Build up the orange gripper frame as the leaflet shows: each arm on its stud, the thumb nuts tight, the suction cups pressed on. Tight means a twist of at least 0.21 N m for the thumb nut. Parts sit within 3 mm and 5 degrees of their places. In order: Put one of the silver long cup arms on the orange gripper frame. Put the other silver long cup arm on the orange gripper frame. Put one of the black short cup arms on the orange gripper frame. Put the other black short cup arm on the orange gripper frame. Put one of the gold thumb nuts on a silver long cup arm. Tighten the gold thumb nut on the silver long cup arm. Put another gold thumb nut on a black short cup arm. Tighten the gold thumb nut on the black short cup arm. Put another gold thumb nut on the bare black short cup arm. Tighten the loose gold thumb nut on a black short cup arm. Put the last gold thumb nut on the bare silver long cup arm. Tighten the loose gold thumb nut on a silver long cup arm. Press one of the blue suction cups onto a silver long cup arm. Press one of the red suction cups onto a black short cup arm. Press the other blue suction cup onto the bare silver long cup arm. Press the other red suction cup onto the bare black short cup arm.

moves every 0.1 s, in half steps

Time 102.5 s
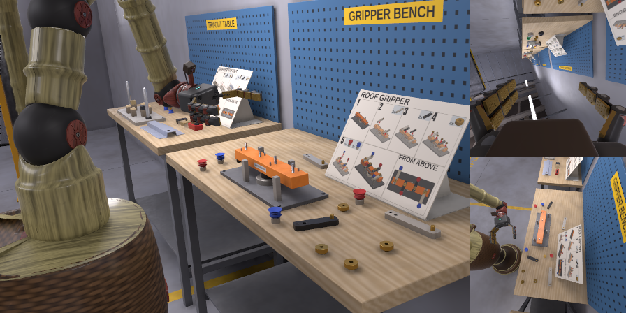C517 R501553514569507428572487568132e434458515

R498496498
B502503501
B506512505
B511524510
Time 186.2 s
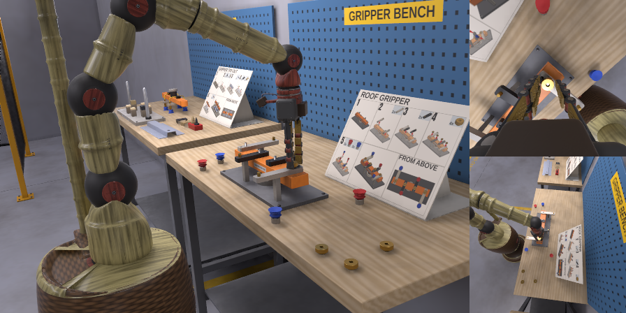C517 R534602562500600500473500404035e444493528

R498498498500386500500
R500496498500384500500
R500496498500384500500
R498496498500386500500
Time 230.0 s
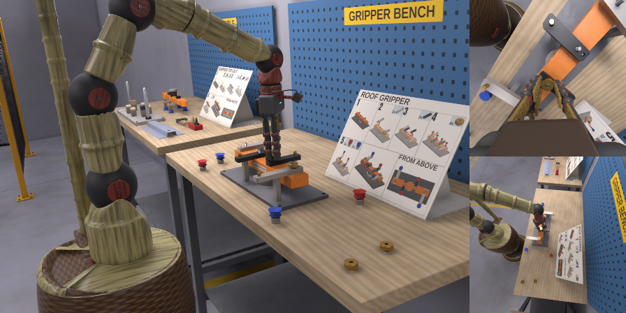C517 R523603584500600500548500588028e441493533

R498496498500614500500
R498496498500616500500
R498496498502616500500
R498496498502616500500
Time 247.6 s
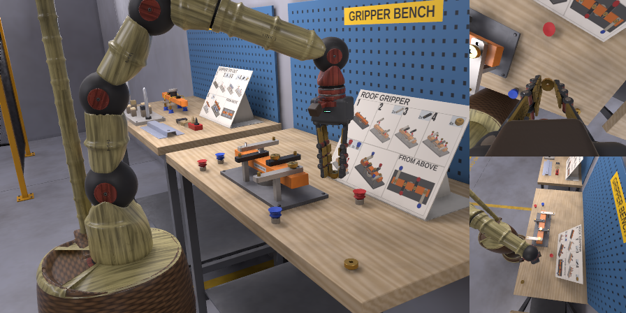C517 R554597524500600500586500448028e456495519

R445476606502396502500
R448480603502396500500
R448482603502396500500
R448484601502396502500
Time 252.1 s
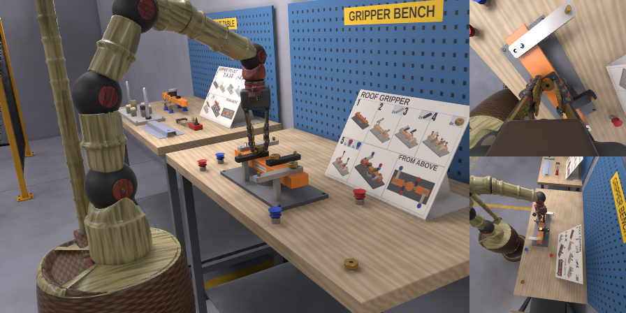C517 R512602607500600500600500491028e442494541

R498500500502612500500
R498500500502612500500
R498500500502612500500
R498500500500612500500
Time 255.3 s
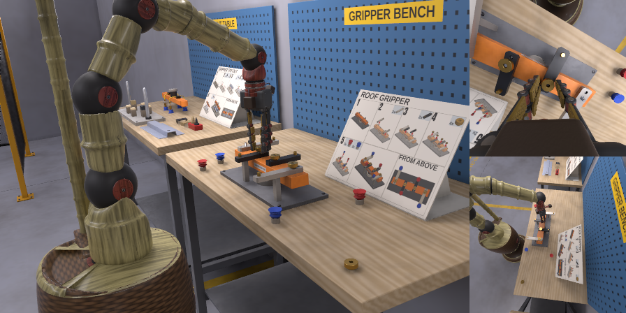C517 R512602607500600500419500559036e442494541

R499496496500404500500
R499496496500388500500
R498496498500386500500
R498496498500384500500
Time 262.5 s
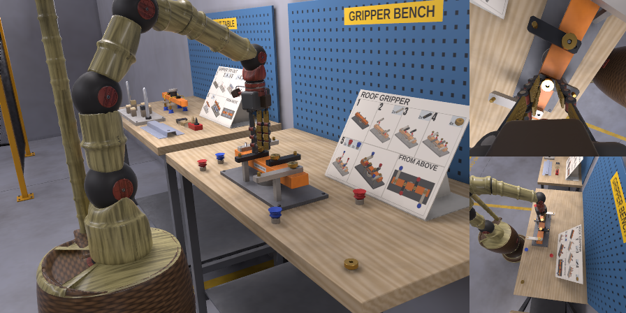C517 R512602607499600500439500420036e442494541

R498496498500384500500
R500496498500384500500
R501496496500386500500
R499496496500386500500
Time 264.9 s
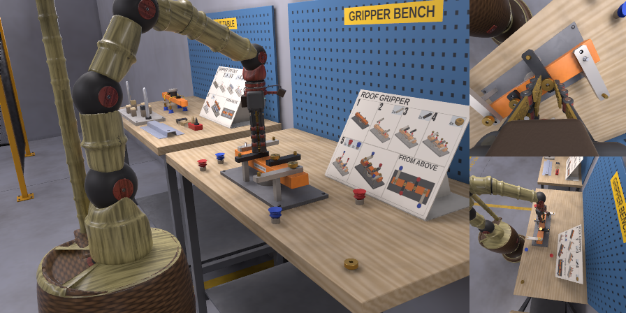C517 R513602607499600500520500598028e442494541

R499496496500616500500
R498496498500614500500
R498496498500614500500
R498496498500616500500
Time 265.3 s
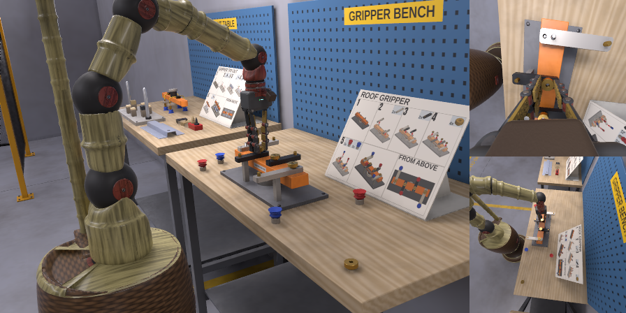C517 R512602607499600500582501557028e442494541

R498496498500616500500
R498496498500614500500
R498496498500614500500
R498496498500616500500
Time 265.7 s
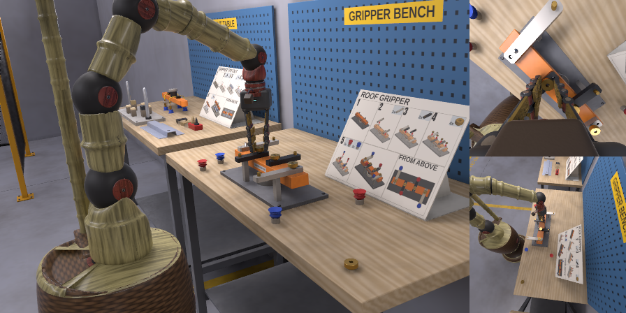C517 R512602607499600500596501474028e442494541

R500496498500616500500
R500496498500614500500
R500496498500614500500
R500496498500616500500
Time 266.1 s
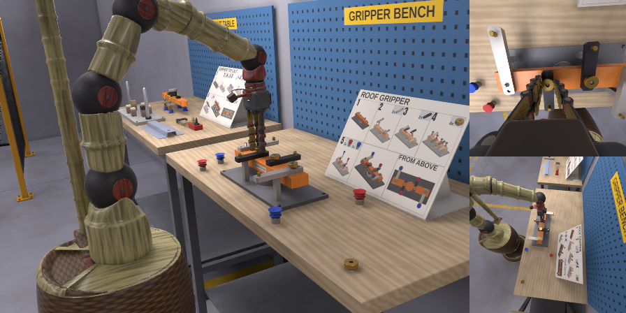C517 R512602607499600500532501405028e442494541

R500496498500616500500
R501496496500614500500
R501496496500614500500
R501496496498616500500
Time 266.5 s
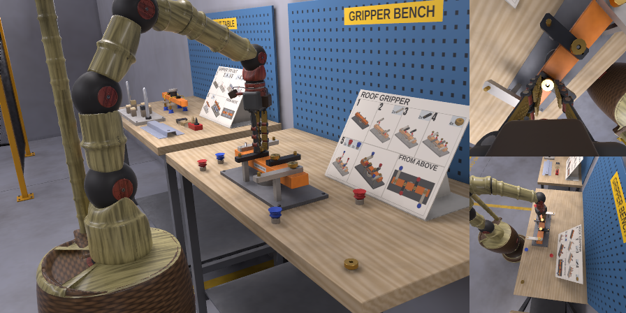C517 R512602607499600501448500415028e442494541

R501496496498616500500
R501496496500614500500
R501496496500614500500
R499496496500616500500
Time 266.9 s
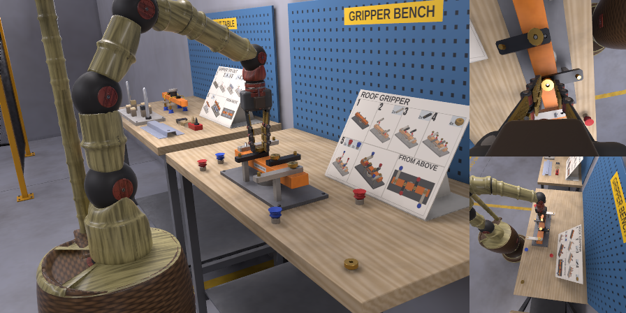C517 R512603607499600501401499485028e442494541

R499496496500616500500
R499496496498608500510
R499496496500572500508
R499496496500532500500
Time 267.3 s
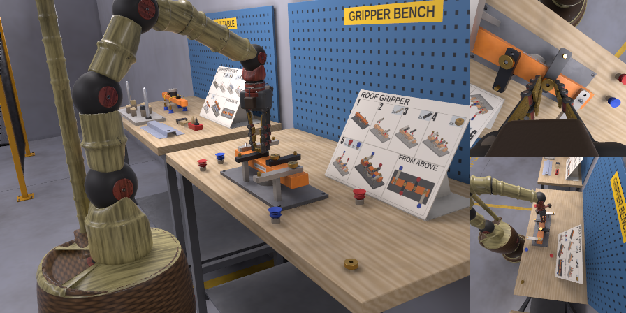C517 R512603607500600501417499556028e441494541

R499496496500510500500
hold
hold
R498498498
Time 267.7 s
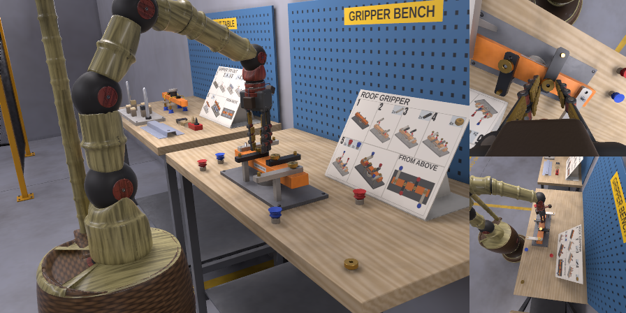C517 R512602607500600501420499560036e441494541

hold
hold
hold
R498496498500452500500
R500496498500404500500
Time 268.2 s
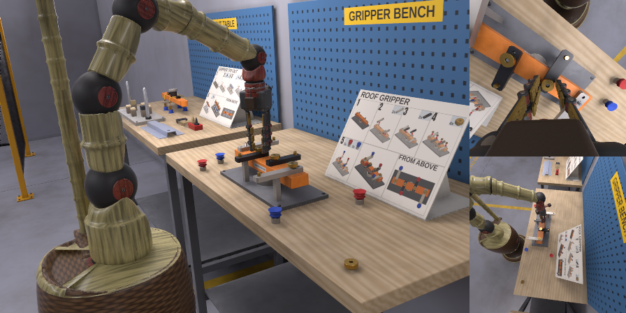C517 R512603607500600500407499538036e441494541

R500496498500386500500
R499498496500384500500
R499498496500384500500
R499496496500386500500
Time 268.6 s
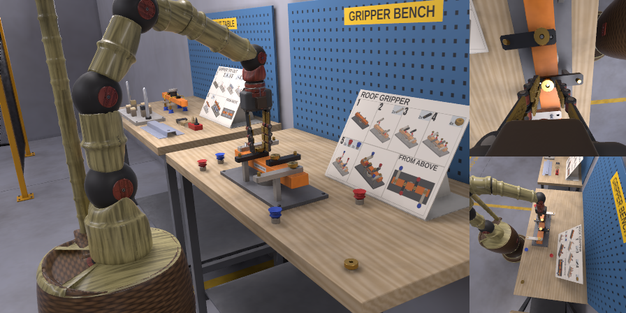C517 R512603607500600500412500453036e442494541

R498496498500386500500
R498496498500386500500
R498496498500384500500
R500496498500384500500
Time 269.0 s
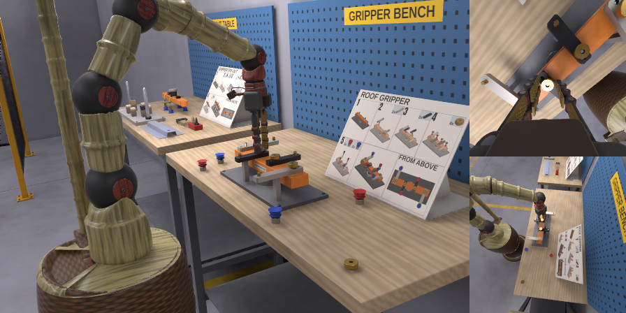C517 R512602607500600500479500402036e441494541

R500498498500386500500
R499498496500386500500
R499496496500386500500
R498496498500386500500
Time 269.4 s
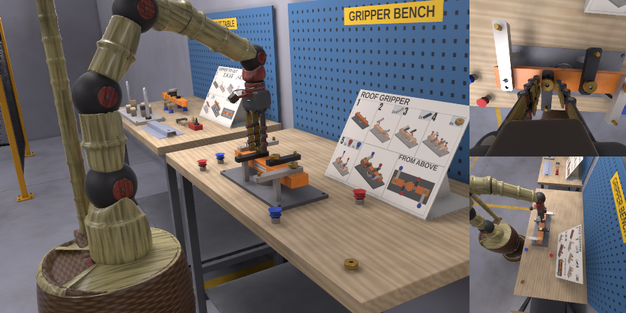C517 R512603607500600500552500415036e441494541

R500496498500384500500
R500498498500384500500
R498496498500386500500
R498496498500386500500
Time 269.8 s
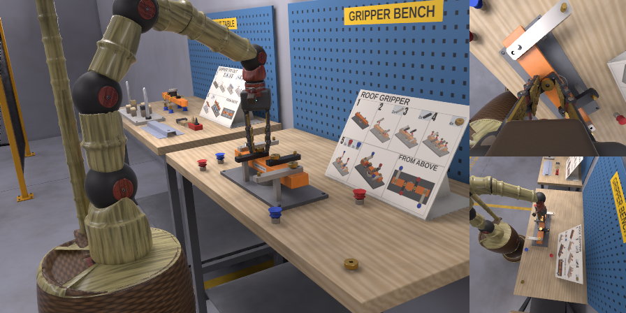C517 R512603607499600500599501485036e442494541

R498496498500384500500
R499498496500384500500
R498498498500386500500
R498496498500386500500
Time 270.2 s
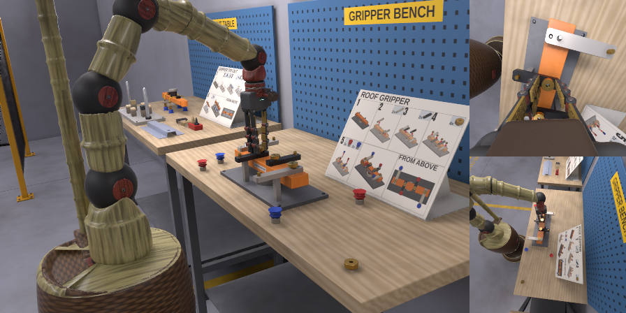C517 R512603607499600500567501574036e442494541

R500496498500386500500
R499496496502392500478
R499496496502428500500
R498496498500468500500
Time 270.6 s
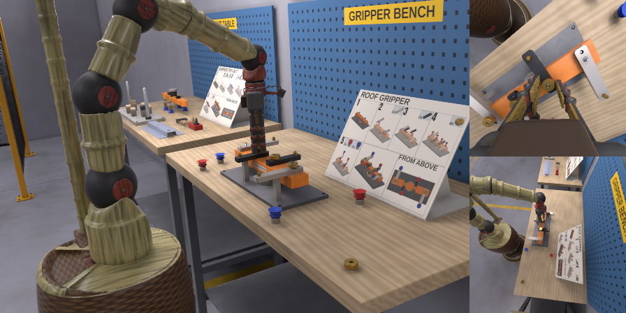C517 R512602607499600500509500600035e442494541

R500498498500490500500
R500498498
hold
hold
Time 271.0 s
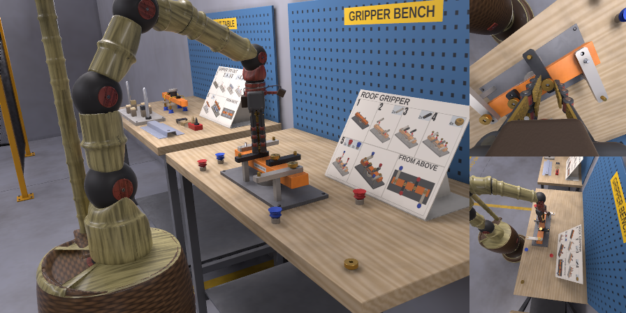C517 R512602607499600500506500600028e442494541

hold
hold
R499498496500548498500
R499498496500598498500
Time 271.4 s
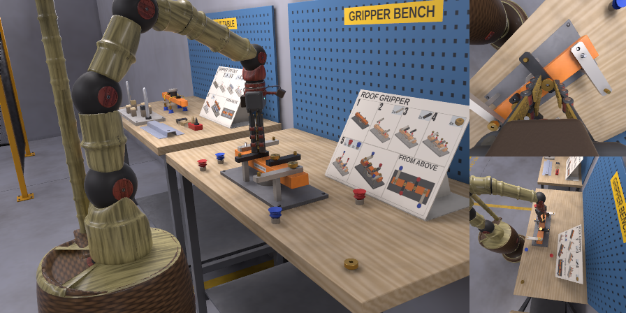C517 R512602607500600501531500595028e442494541

R499498496500614500500
R499498496500616500500
R499498496500616500500
R499498496500616500500
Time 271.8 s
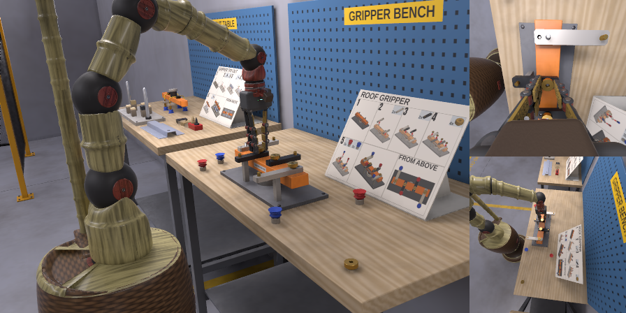C517 R512602607500600500588500548028e441494541

R499498496500616500500
R499498496500616500500
R499498496500616500500
R499498496500618500500
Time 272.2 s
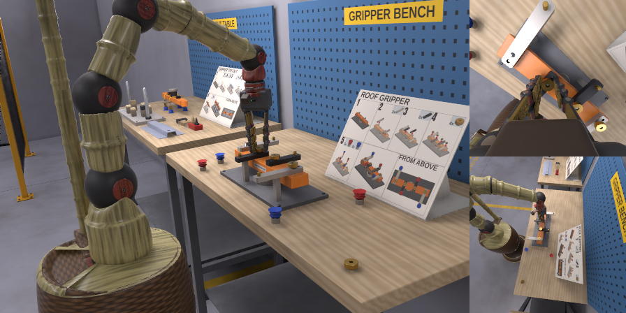C517 R512603607500600500593500464028e441494541

R499498496502618500500
R499498496502616500500
R499498496500616500500
R498498498500616500500
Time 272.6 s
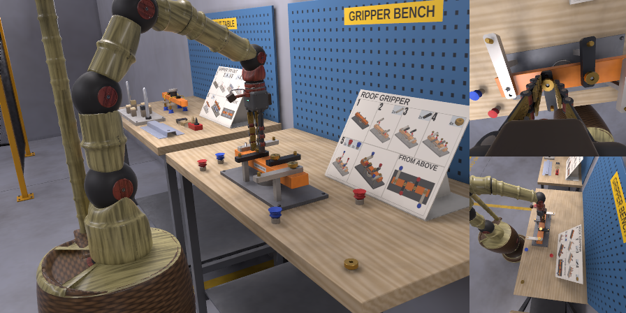C517 R512603607500600500532500405028e441494541

R498498498500616500500
R499498496500616500500
R499498496502616500500
R499498496502616500500
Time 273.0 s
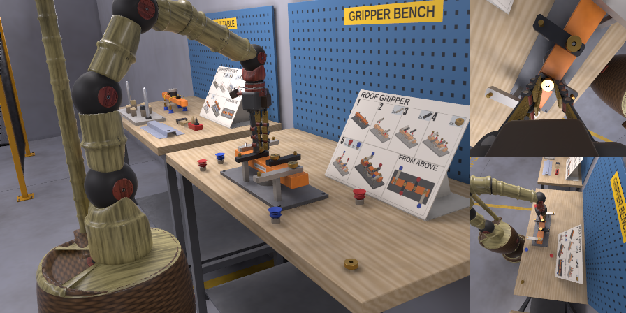C517 R512603607499600500438500421028e441494541

R501498496500614500500
R501498496500614500500
R499498496500616500500
R499498496500616500500
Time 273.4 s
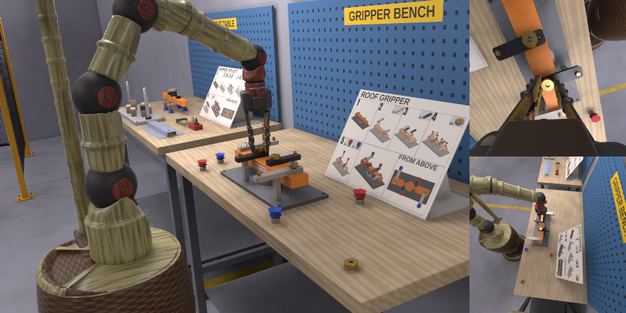C517 R512603607499600500400499497028e442494541

R499498496500614500500
R499498496500608500510
R499498496500572500508
R499498496500532500500
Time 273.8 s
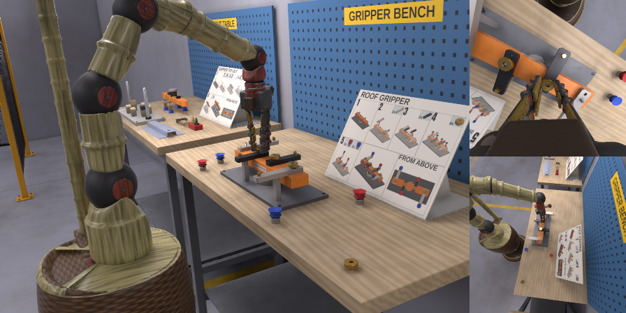C517 R512603607499600501418499558028e441494541

R499498496500510500500
hold
hold
hold
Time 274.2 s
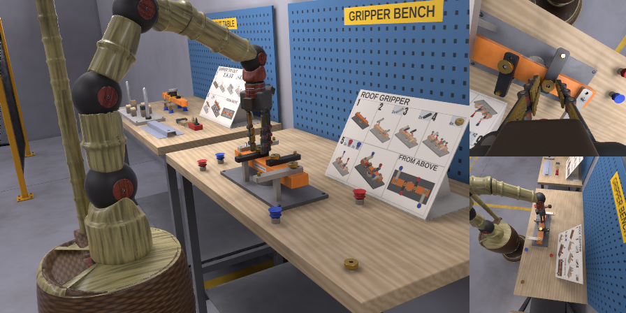C517 R512603606499600500420499559036e441494541

hold
hold
R500496500500452500500
R502496502500404500500
R500496502500386500500
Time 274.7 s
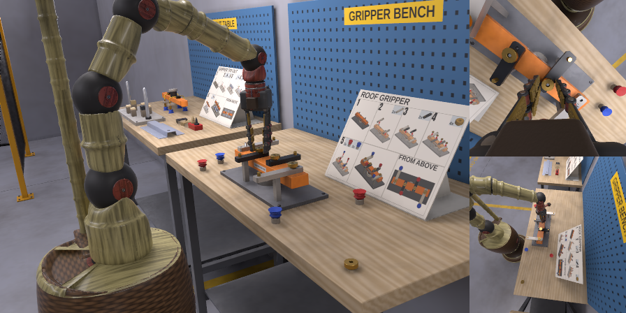C517 R513603607499600500404499528036e442494541

R496498499500384500500
R494496497500384500500
R495496495500386500500
R497496495500386500500
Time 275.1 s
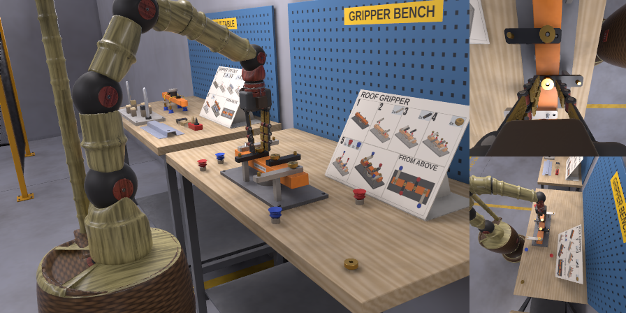C517 R512603607500600500417500444036e441494541

R497498495500386500500
R499498496500384500500
R499496494500384500500
R499496494500386500500
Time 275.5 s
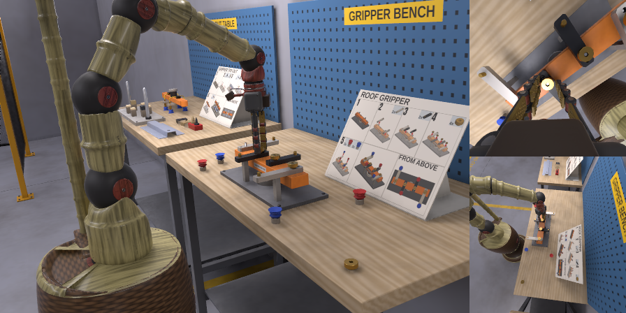C517 R512603607500600500490500401036e441494541

R499496494500386500500
R501496496500386500500
R501496496500386500500
R501496496500384500500
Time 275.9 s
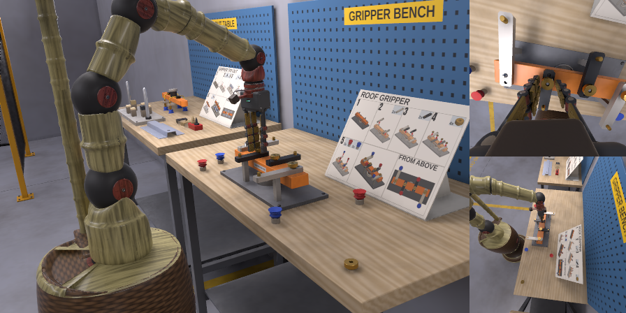C517 R512603606500600500569500428036e441494540

R501496494500384500500
R503496496500386500500
R503498496500386500500
R502498498500386500500
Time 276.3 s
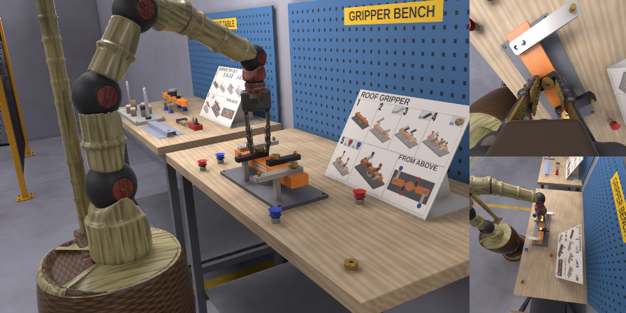C517 R512603606499600500600501496036e441494541

R502496498500386500500
R502496498500384500500
R500498498500384500500
R500498500500386500500
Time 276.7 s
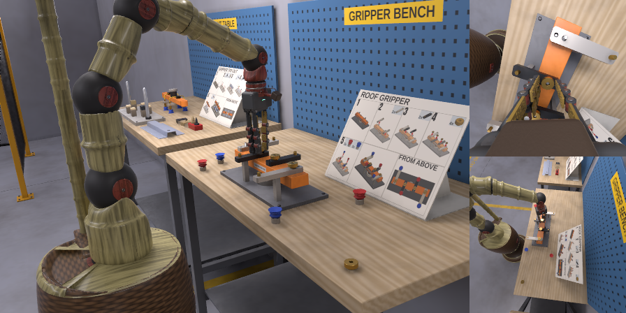C517 R513603606499600500559501581036e442494541

R500496500500392500478
R498496500502428500500
R498496498502468500500
R499496496500490498500
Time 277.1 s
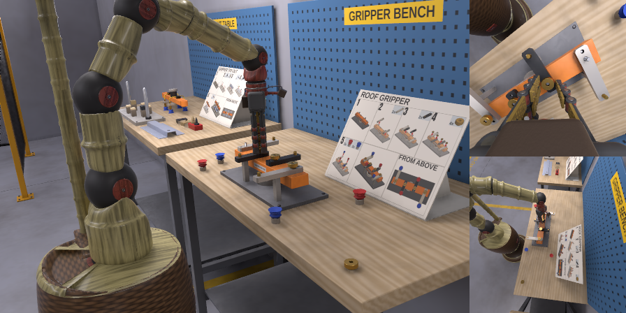C517 R513603607499600500508500600036e442494541

hold
R498498498500500500500
hold
hold
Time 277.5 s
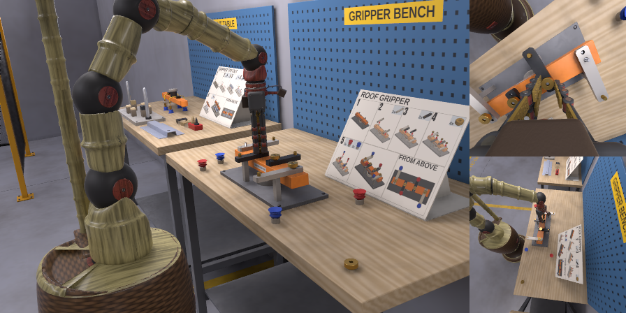C517 R513603607500600500506500600028e442494541

hold
R499498496500550500500
R499498494500598500500
R497498493500614500500
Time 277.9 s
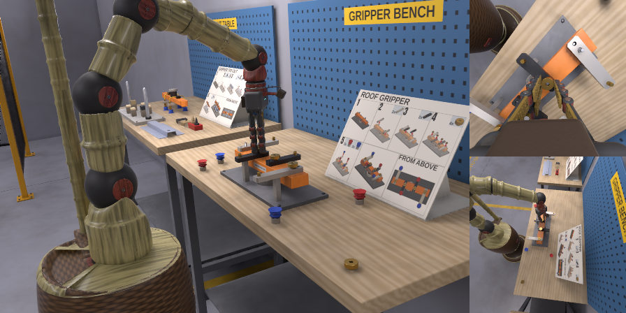C517 R513603607500600500531500595028e442494541

R497498493500614500500
R497498493500616500500
R497498495500616500500
R497498495500616500500
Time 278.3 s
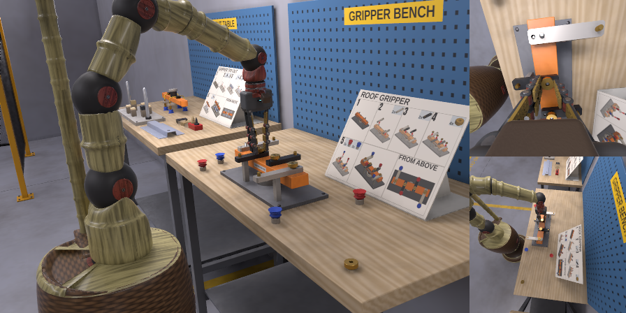C517 R513603606500600500596500527028e441494541

R497498495500614500500
R496498497500614500500
R496498497500616500500
R496498499500616500500
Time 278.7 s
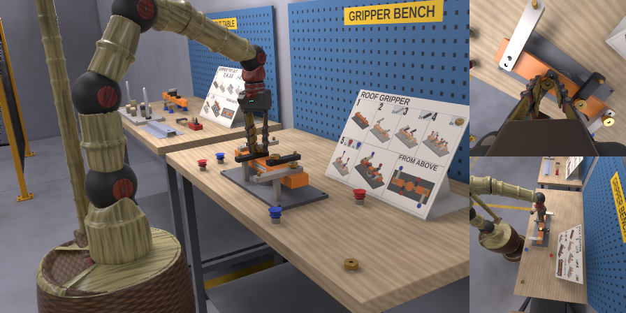C517 R512603606500600500582500443028e441494541

R496498499500616500500
R498498500502616500500
R498498500502616500500
R498498500500614500500
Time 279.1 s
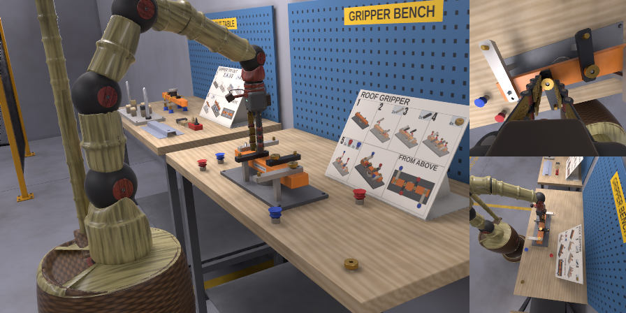C517 R512603607499600500520500402028e441494541

R500498500500614500500
R500498500500616500500
R500498500500616500500
R500498498500616498500
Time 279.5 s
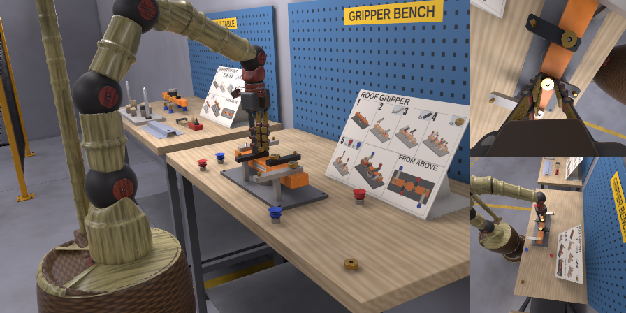C517 R512603607499600500430499429028e442494541

R500498498500616498500
R500498498502618500500
R502498500502612500500
R500496500500574500500
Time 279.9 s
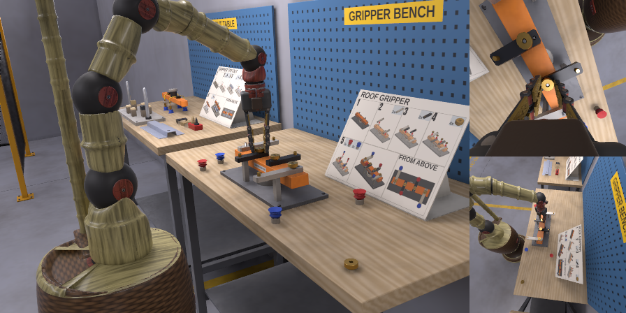C517 R512603607499600500400499506028e442494541

R502496500500534500500
R502496500500512500500
hold
hold
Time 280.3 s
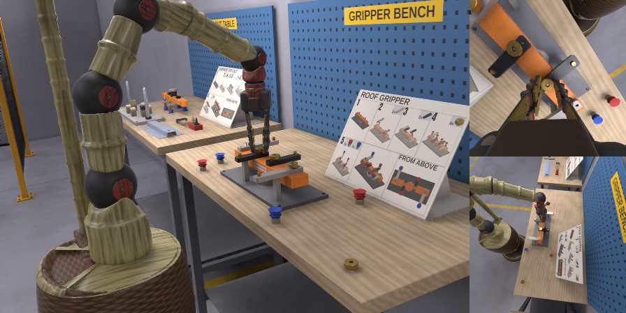C517 R512603607499600500402499521028e442494542

R502496500502518500500
R502496500502534500500
R500496498502530498500
R501496496500518498500
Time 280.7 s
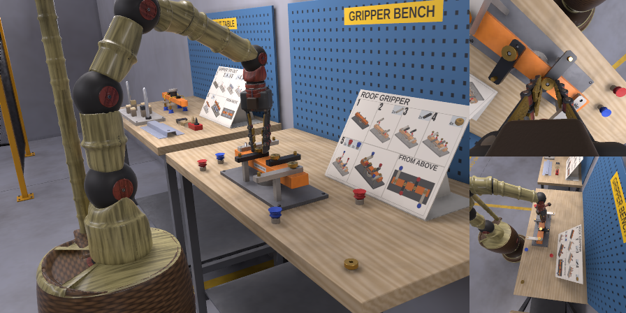C517 R513603608499600500407499537028e442494541

R499496496500510500500
hold
hold
R498496498500502500514
hold
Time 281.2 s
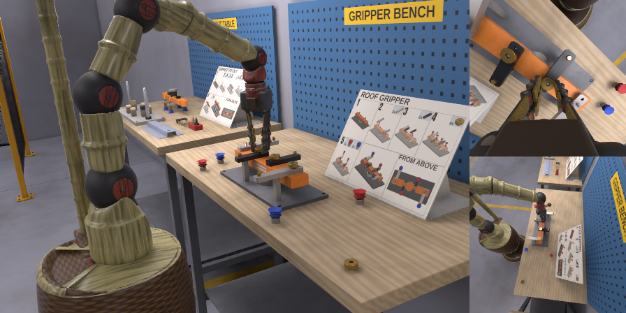C517 R513603607499600500409499541028e442494541

hold
hold
hold
hold
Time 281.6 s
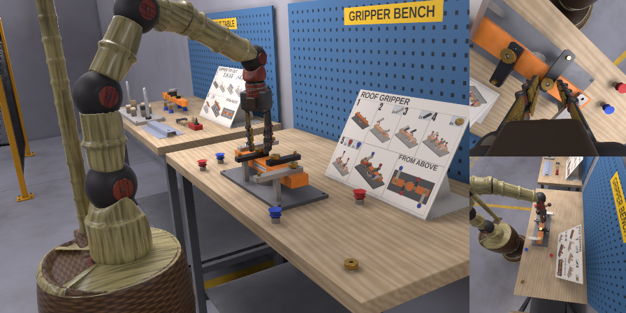C517 R513603607499600500409499541042e442494542

R501492496
R501482496
R501468492500492500500
R505456483500478500500
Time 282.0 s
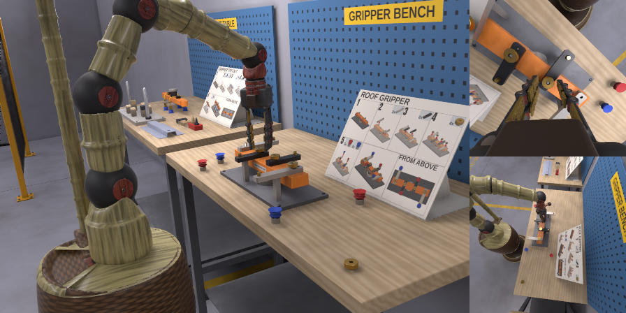C517 R513600607499600500408499539042e441494541

R514456464500452500500
R524468441500422500500
R531484428500404500500
R529498426500400500500
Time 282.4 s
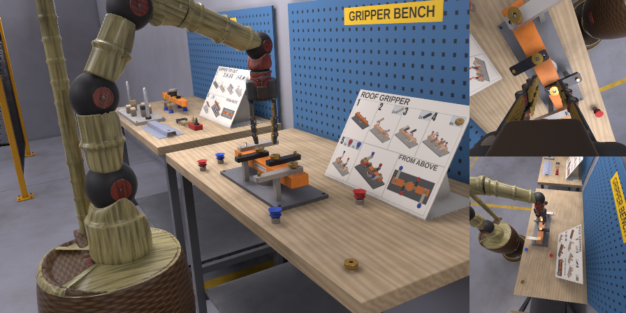C517 R518593596500600501401500488042e439492535

R525510435500410500500
R521520449498428500500
R512528466498452500500
R505532483498478500500
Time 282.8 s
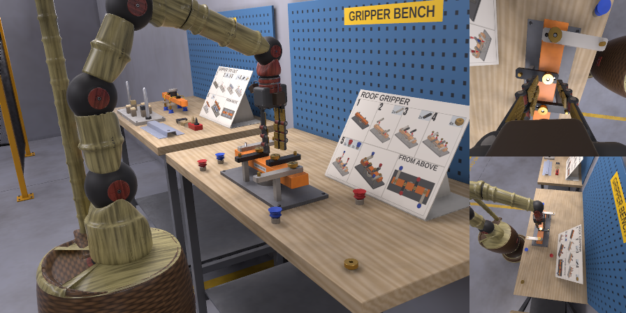C517 R522598585499600501422500438042e440492533

R501526494
R498516498500500498500
R498506498500500498472
R498500498
